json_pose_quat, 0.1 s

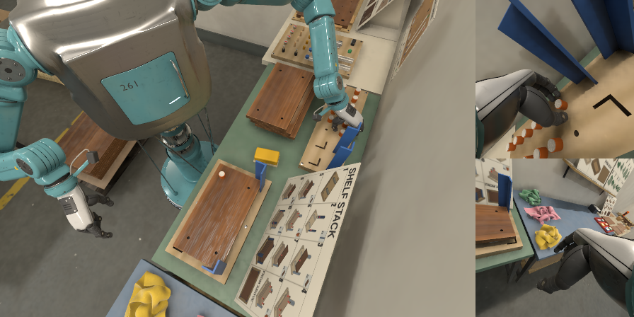R 376 -252 180, 2 18 -98, 95 -31 -3, 47, tips 15 4 124, 15 89 126, 6 44 74. L 419 543 48, -6 8 -99, -78 -63 0, 36, tips 15 -21 124, 24 -72 125, 6 -72 125. Base. Camera 687 21 808, -42 16 -89, 47 88 -6
{"right": {"position": [0.376, -0.252, 0.180], "rotation": [0.065, -0.806, -0.585, -0.061], "gripper": 0.047, "thumb": [0.015, 0.004, 0.124], "index": [0.015, 0.089, 0.126], "middle": [0.006, 0.044, 0.074]}, "left": {"position": [0.419, 0.543, 0.048], "rotation": [0.023, -0.900, 0.432, 0.047], "gripper": 0.036, "thumb": [0.015, -0.021, 0.124], "index": [0.024, -0.072, 0.125], "middle": [0.006, -0.072, 0.125]}, "base": [0.000, 0.000, 0.000]}

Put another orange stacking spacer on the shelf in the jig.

{"right": {"thumb": [0.015, 0.004, 0.125], "index": [0.015, 0.088, 0.125]}, "left": {"position": [0.419, 0.541, 0.043], "thumb": [0.016, -0.022, 0.124]}}
